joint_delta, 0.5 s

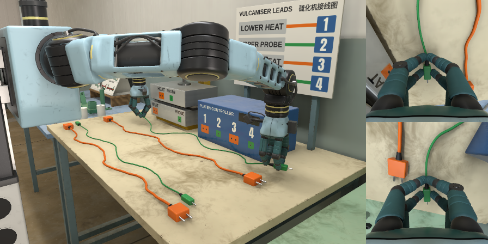R joints 100 58 -117 75 100 -73 -5, 530 -410 45, 0 0 -100, 94 33 0, 0, tips 19 -6 129, 19 4 128, -19 13 131, -19 -13 131. L joints 92 58 -104 93 90 -78 22, 502 308 48, 0 0 -100, -98 22 0, 0, tips 19 5 132, 19 -7 132, -19 -12 130, -19 14 130. Torso joints 696. Base. Camera -110 -878 375, 56 78 -27, 81 -59 -1

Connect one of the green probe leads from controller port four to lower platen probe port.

R527526490604476497393500t500516491i500476484m500465478r500535479 L519453482533509504376500t500475485i500533477m500531482r500470482 B500500500
